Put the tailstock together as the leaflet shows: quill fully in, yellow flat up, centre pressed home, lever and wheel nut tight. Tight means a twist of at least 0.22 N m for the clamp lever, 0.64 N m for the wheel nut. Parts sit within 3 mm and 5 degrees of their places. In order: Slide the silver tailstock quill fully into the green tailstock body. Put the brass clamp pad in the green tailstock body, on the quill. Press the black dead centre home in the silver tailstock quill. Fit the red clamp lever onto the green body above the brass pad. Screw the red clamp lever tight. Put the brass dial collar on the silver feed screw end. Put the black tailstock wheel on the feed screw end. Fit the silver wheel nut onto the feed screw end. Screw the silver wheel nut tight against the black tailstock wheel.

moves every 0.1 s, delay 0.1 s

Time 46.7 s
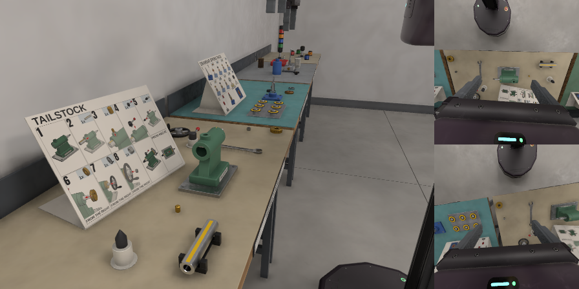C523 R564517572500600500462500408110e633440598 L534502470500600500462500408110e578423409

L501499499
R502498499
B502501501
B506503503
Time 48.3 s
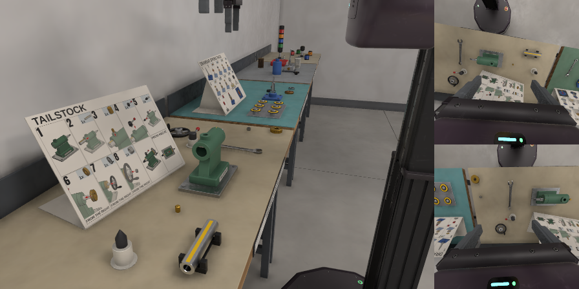C523 R506517547500600500476500403110e574440584 L491502443500600500476500403110e547423390

R503499499 B546527525
B545527524
B544526523
B543525523
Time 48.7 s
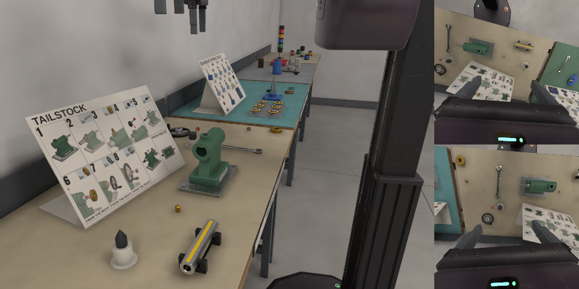C523 R481517534500600500482500402110e544440574 L474502428500600500482500402110e531423378

B539523521
B536521519
B532519517
B528517515
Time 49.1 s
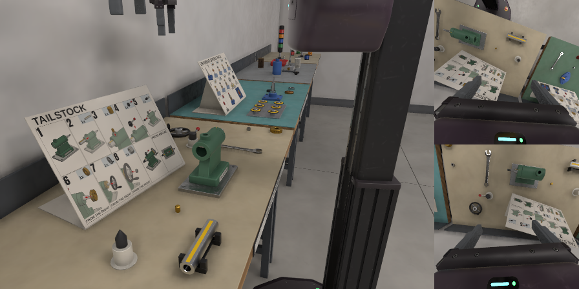C523 R455517517501600500490500401110e518440563 L455502411500600500489500401110e518423367

B523514513
B518510510
B513507507
B508504504
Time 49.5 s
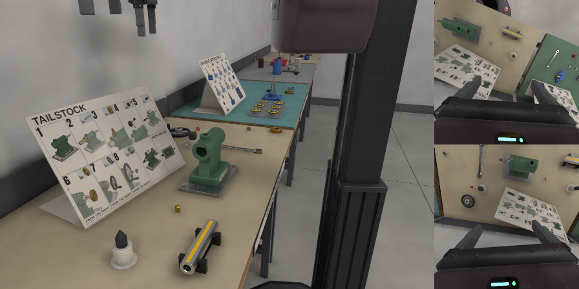C523 R444517507500600500493500400110e502440555 L447502402500600500493500400110e511423359

hold
hold
hold
hold
